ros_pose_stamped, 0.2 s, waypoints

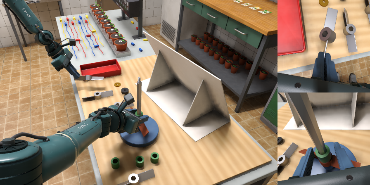R 565 194 102, 59 64 -50, 73 -68 0, 44. L 294 487 82, 50 -8 -86, -10 -99 4, 2. Camera 525 -356 656, 5 77 -63, 100 -6 0
right_pose: {position: {x: 0.5654, y: 0.1940, z: 0.1020}, orientation: {x: -0.794, y: -0.347, z: -0.457, w: 0.201}}
right_gripper: {position: 0.0437}
left_pose: {position: {x: 0.2937, y: 0.4873, z: 0.0819}, orientation: {x: 0.964, y: -0.042, z: 0.261, w: 0.030}}
left_gripper: {position: 0.0023}

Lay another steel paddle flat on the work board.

right_pose: {position: {x: 0.5653, y: 0.1940, z: 0.1022}, orientation: {x: -0.794, y: -0.347, z: -0.457, w: 0.201}}
left_pose: {position: {x: 0.2958, y: 0.4874, z: 0.0807}, orientation: {x: 0.961, y: -0.066, z: 0.270, w: -0.015}}
left_gripper: {position: 0.0000}
